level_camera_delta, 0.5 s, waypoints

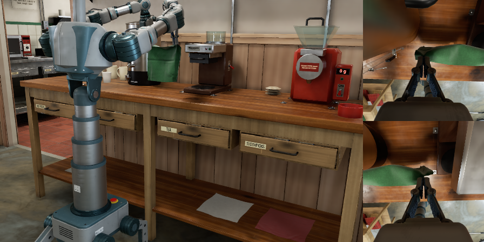R -35 41 2019, 12 97 20, 86 0 -51, 2. L -200 40 2119, 11 97 19, 86 0 -52, 0. Base. Camera 1226, 0 25 97, 100 -1 0

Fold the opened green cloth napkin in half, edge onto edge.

R499520497499500501501 L500520497499500500502 B500500500
